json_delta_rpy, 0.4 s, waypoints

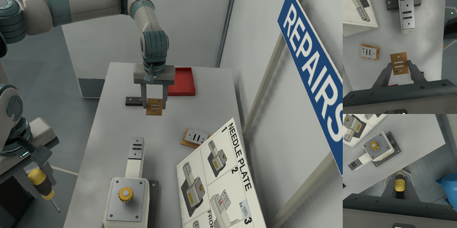R 397 -138 292, 0 0 -100, -42 -91 0, 29. L 513 304 143, 0 0 -100, -97 -26 0, 56. Base. Camera 724 -343 870, -15 64 -75, 96 27 4

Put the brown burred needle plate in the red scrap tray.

{"right": {"position": {"x": -0.1, "y": 0.2, "z": 0.2}, "rotation": {"roll": -0.1, "pitch": 0.0, "yaw": 0.0}, "grip": 0.00}, "left": {"position": {"x": 13.3, "y": 157.8, "z": -20.7}, "rotation": {"roll": 0.0, "pitch": -0.1, "yaw": 2.4}, "grip": 0.35}, "base": {"forward": 0.1, "left": 0.0, "turn_left": 0.0}}
